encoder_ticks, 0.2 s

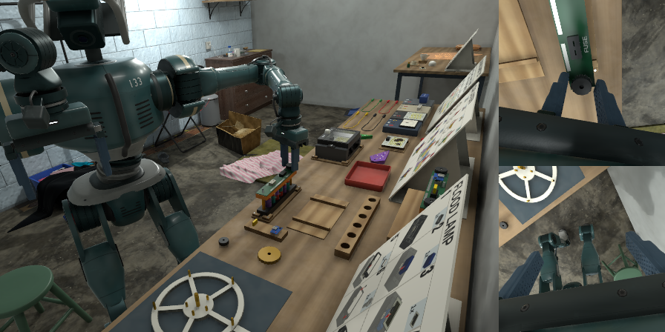R joints -37 142 57 112 -52 81 -121, 379 -161 1082, 0 0 -100, 0 -100 0, 110. L joints 95 96 -100 125 -94 86 117, 307 411 894, 0 0 -100, -100 5 0, 34. Torso joints 352. Base. Camera 969 -195 1328, -74 51 -44, 59 80 -6
1626,3659,2702,3323,1462,2974,669,110,3134,3145,906,3476,982,3028,3374,34,352,0,0,2048

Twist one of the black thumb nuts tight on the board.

1626,3660,2700,3324,1461,2972,668,110,3197,3145,847,3476,979,3038,3725,34,353,0,0,2048
